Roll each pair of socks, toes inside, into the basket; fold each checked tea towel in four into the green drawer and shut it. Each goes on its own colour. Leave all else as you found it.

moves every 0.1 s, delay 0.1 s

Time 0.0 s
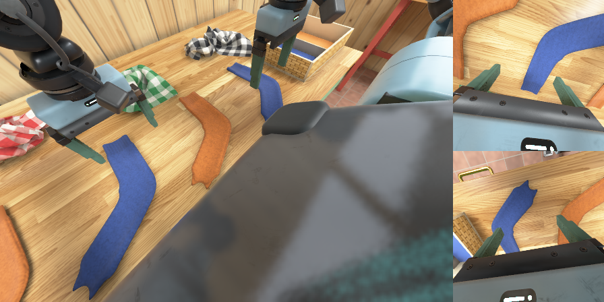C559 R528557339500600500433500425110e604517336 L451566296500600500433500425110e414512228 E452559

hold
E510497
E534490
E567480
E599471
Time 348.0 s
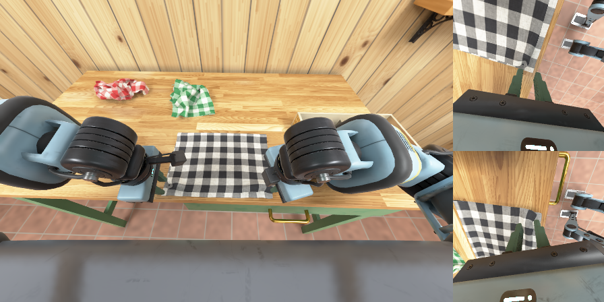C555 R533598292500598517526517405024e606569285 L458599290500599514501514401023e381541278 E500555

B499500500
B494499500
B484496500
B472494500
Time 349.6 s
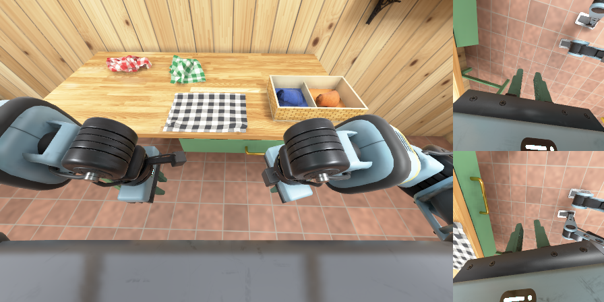C554 R533599292500598517526517405024e606570285 L458599290500599514501514401023e381541279 E500555

B489497499
hold
hold
hold
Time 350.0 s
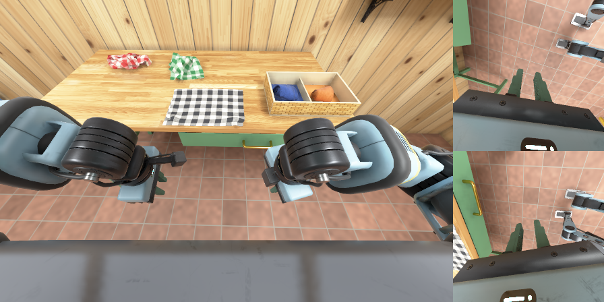C555 R533599292500598517526517405024e606569285 L458599290500599514501514401023e381541279 E500555

hold
hold
hold
hold
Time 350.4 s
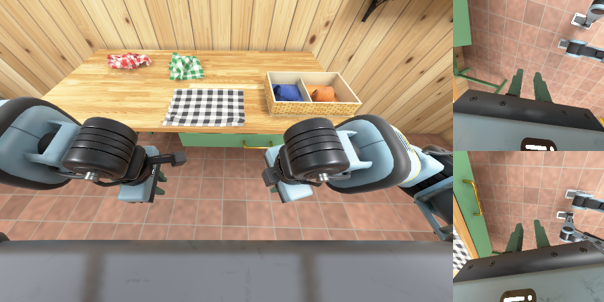C555 R533599292500599517526517405024e606569285 L458599290500599514501514401023e381541279 E500555

R501504519503502501500e507488501
R502508537507504501500e510486500
R503511544508504501500e507494498
R502512544508504502500e503501497
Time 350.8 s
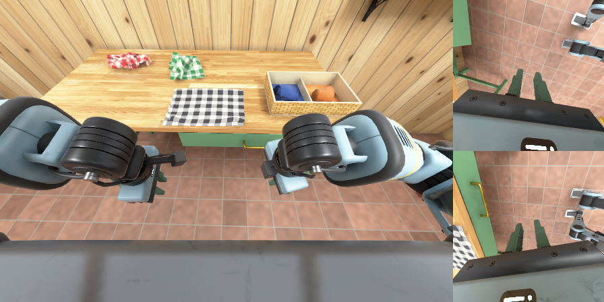C555 R533600300500598522523521405024e608566285 L458599290500599514501514401023e381541278 E500555

R501513543509504502500e501504498
R500513541509504502500e497509497
R501517539509505502500e497513496
R502521538509506502500
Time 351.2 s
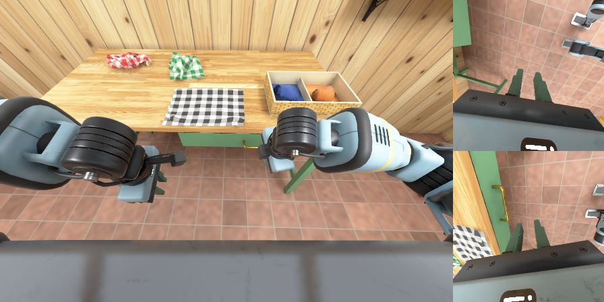C555 R534606318499594533517533407024e608568284 L458599290500599514501514401023e381541278 E500555

R503527535510507503500
R502530534511507503505
R502530533510507503500
R501527530509507503500
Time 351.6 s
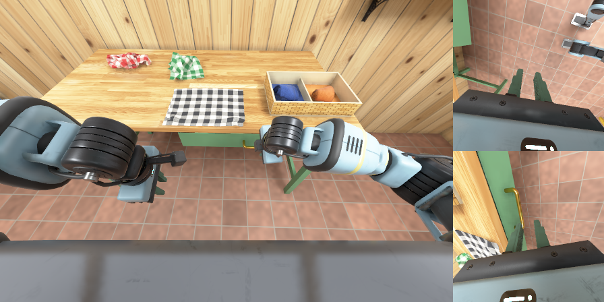C555 R535616334500589546506546412026e607574282 L458599290500599514501514401023e381541278 E500555

R501517518506505502497
R500506506503502501500
hold
hold
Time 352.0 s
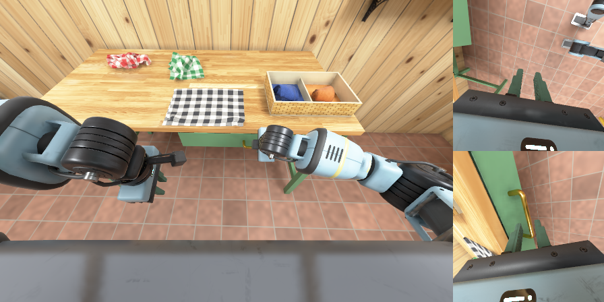C555 R535624342501584554499554416026e605578280 L458599290500599514501514401023e381541278 E500555

hold
hold
hold
R501508504e500499500
R501515508
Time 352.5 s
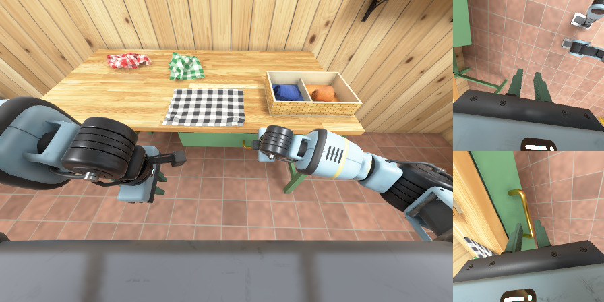C555 R535624343501584554499554416026e605578280 L458599290500599514501514401023e381541278 E500555

R500518510
R500519509500499500503
R501518510
R501517510500500501495
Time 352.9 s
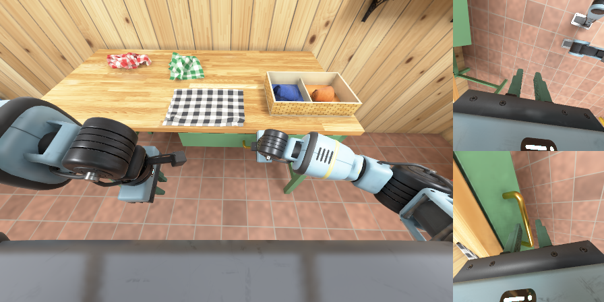C555 R536632347501584554499554416029e603580280 L458599290500599514501514401023e381541278 E500555

R501510506
R501503502
hold
hold
hold
